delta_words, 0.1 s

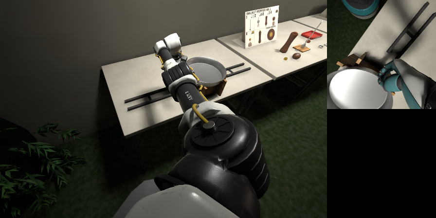R 141 540 737, 74 57 36, -52 82 -22, 0, tips 16 48 122, 22 60 124, 6 62 124, -11 43 56, -22 41 51. Base. Head -55 50. Camera 702, 0 77 64, 100 0 0

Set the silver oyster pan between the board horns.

R left 3 down 1 away 1 tipright 1t503533478i498482492m499488495r500500500l500500500 B500500500
